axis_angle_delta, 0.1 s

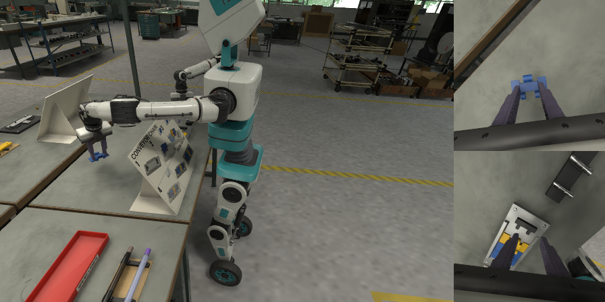R 375 -185 80, -13 22 -97, -85 -53 -1, 50. L 604 280 78, 23 -13 -97, -49 -87 0, 42. Base. Camera -179 1039 736, 19 -82 -55, -97 -25 5

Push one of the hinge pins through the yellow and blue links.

right position: -0.2 -5.9 -0.4; rotation: -0.19 -0.14 0.97 18.0; gripper: 2.6
left position: -1.6 -5.8 0.0; rotation: 0.00 0.00 -1.00 6.0; gripper: 3.0
base: 0.0 0.0 0.0
